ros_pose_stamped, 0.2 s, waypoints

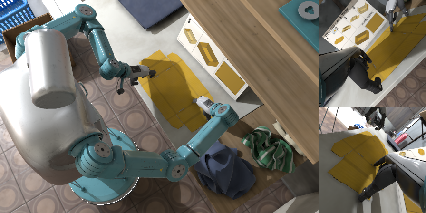R 541 -207 815, 0 7 -100, 0 100 7, 73, tips 15 -14 122, 16 105 124, 6 44 74. L 401 44 858, 9 -1 -100, -98 17 -9, 36, tips 16 -12 111, 15 -81 112, 6 -44 74. Base. Camera 173 -546 2155, 16 32 -93, 83 -55 -5
right_pose: {position: {x: 0.5408, y: -0.2066, z: 0.8145}, orientation: {x: -0.001, y: -0.999, z: -0.033, w: 0.001}}
right_gripper: {position: 0.0731}
right_thumb: {thumb_x: 0.0150, thumb_y: -0.0136, thumb_z: 0.1225}
right_index: {index_x: 0.0156, index_y: 0.1053, index_z: 0.1238}
right_middle: {middle_x: 0.0060, middle_y: 0.0437, middle_z: 0.0742}
left_pose: {position: {x: 0.4008, y: 0.0439, z: 0.8576}, orientation: {x: -0.643, y: 0.764, z: -0.033, w: 0.029}}
left_gripper: {position: 0.0358}
left_thumb: {thumb_x: 0.0156, thumb_y: -0.0116, thumb_z: 0.1111}
left_index: {index_x: 0.0149, index_y: -0.0811, index_z: 0.1123}
left_middle: {middle_x: 0.0059, middle_y: -0.0438, middle_z: 0.0743}
base: {forward: 0.0000, left: 0.0000, turn_left: 0.000}

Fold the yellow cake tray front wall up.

right_pose: {position: {x: 0.5378, y: -0.1748, z: 0.8145}, orientation: {x: 0.000, y: -0.999, z: -0.037, w: 0.001}}
right_gripper: {position: 0.0711}
right_thumb: {thumb_x: 0.0150, thumb_y: -0.0119, thumb_z: 0.1231}
right_index: {index_x: 0.0155, index_y: 0.1055, index_z: 0.1242}
right_middle: {middle_x: 0.0061, middle_y: 0.0432, middle_z: 0.0747}
left_pose: {position: {x: 0.4006, y: 0.0437, z: 0.8574}, orientation: {x: -0.647, y: 0.761, z: -0.033, w: 0.028}}
left_gripper: {position: 0.0360}
left_thumb: {thumb_x: 0.0155, thumb_y: -0.0116, thumb_z: 0.1111}
left_index: {index_x: 0.0157, index_y: -0.0809, index_z: 0.1123}
left_middle: {middle_x: 0.0059, middle_y: -0.0438, middle_z: 0.0744}
base: {forward: 0.0000, left: -0.0001, turn_left: 0.000}
